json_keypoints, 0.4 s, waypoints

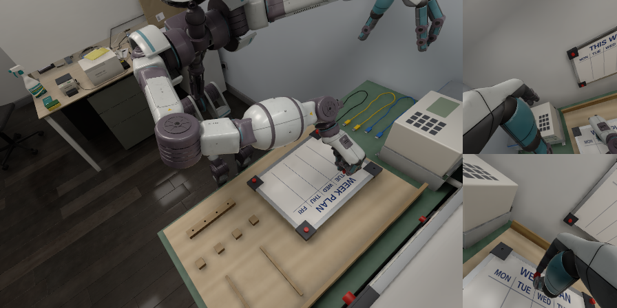R 764 104 118, 2 0 -100, 100 -1 2, 1, tips 21 42 153, 24 72 155, 9 55 79. L 720 244 520, 0 0 -100, -97 -26 0, 119, tips 22 14 152, 30 -130 154, 6 -130 154. Base. Camera 1022 -424 891, -59 27 -76, 59 79 -18
{"right": {"points": [761.9, 104.4, 238.1, 753.4, 104.2, 118.0, 774.2, 104.1, 118.3], "thumb": [21.2, 42.4, 152.6], "index": [24.1, 71.9, 154.6], "middle": [8.8, 55.4, 78.6]}, "left": {"points": [719.8, 244.1, 640.0, 652.9, 225.9, 519.9, 787.2, 261.8, 520.1], "thumb": [21.5, 13.6, 151.9], "index": [29.9, -129.6, 153.6], "middle": [5.8, -130.1, 154.5]}, "base": [0.0, 0.0, 0.000]}

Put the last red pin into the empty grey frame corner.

{"right": {"points": [801.3, 196.2, 239.3, 791.0, 196.3, 119.3, 811.0, 196.4, 119.2], "thumb": [24.6, 61.5, 146.5], "index": [27.0, 52.7, 146.9], "middle": [8.8, 54.5, 78.9]}, "left": {"points": [719.8, 243.6, 639.6, 653.0, 225.3, 519.5, 787.3, 261.2, 519.7]}, "base": [0.1, 0.1, 0.000]}
